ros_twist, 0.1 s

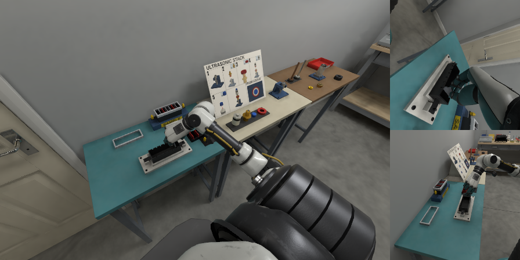R 462 -286 84, 46 -7 -88, 15 99 0, 0, tips 15 41 124, 24 54 125, 6 54 125, -10 41 57, -22 41 51. Base. Head -41 47. Camera 52 -56 653, 51 -45 -73, -66 -75 0

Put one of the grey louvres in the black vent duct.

twist: {linear: {x: -0.001, y: -0.003, z: -0.001}, angular: {x: 0.00, y: 0.00, z: 0.00}}
gripper: {position: 0.000}
thumb: {thumb_x: 0.000, thumb_y: 0.000, thumb_z: 0.000}
index: {index_x: 0.000, index_y: 0.000, index_z: 0.000}
middle: {middle_x: 0.000, middle_y: 0.000, middle_z: 0.000}
ring: {ring_x: 0.000, ring_y: 0.000, ring_z: 0.000}
little: {little_x: 0.000, little_y: 0.000, little_z: 0.000}
cmd_vel: {linear: {x: 0.000, y: 0.000}, angular: {z: 0.00}}
head: {pan: 0.00, tilt: 0.00}
